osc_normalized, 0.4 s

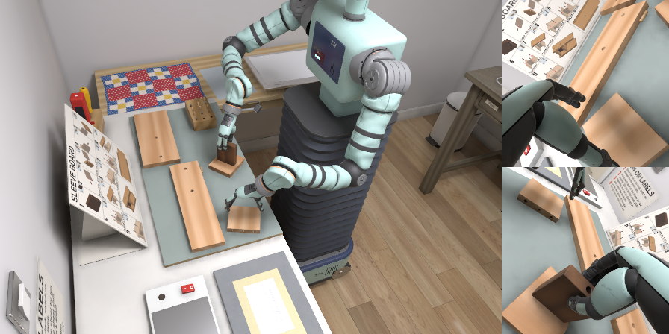R 420 25 966, 0 0 -100, 75 66 0, 13, tips 13 26 104, 17 51 105, 3 52 105. L 449 283 942, 0 0 -100, -92 40 0, 81, tips 13 11 103, 18 -89 104, 4 -89 106. Base. Camera 746 980 1867, -29 -65 -70, -93 36 5

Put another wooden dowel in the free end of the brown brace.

[-0.001, 0.002, 0.004, 0.000, 0.001, -0.007, 0.99, 0.002, 0.020, -0.009, 0.002, -0.019, -0.003, -0.001, -0.007, 0.000, 0.000, 0.000, 0.000, 0.000, 0.000, 0.000, -1.00, 0.000, 0.000, 0.000, 0.000, 0.000, 0.000, 0.000, 0.000, 0.000, 0.000, 0.000, 0.000]
